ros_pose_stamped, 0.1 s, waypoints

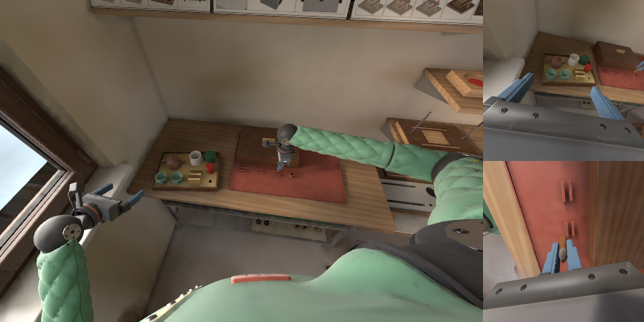R 630 -326 112, 0 0 -100, 97 -25 0, 14. L 532 295 286, 78 -37 -51, -43 -90 0, 110. Base. Head -13 52. Camera 131 -19 866, 60 -14 -79, -22 -97 0
right_pose: {position: {x: 0.6297, y: -0.3257, z: 0.1117}, orientation: {x: 0.789, y: 0.614, z: 0.000, w: 0.000}}
right_gripper: {position: 0.0140}
left_pose: {position: {x: 0.5323, y: 0.2950, z: 0.2862}, orientation: {x: 0.846, y: -0.193, z: 0.485, w: 0.110}}
left_gripper: {position: 0.1100}
base: {forward: 0.0000, left: 0.0000, turn_left: 0.000}
head: {pan: -0.226, tilt: 0.909}

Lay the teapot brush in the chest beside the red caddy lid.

right_pose: {position: {x: 0.6369, y: -0.2575, z: 0.1122}, orientation: {x: 0.787, y: 0.617, z: 0.002, w: 0.003}}
right_gripper: {position: 0.0104}
left_pose: {position: {x: 0.5315, y: 0.2944, z: 0.2867}, orientation: {x: 0.846, y: -0.192, z: 0.485, w: 0.110}}
base: {forward: 0.0000, left: 0.0001, turn_left: 0.000}
head: {pan: -0.224, tilt: 0.908}
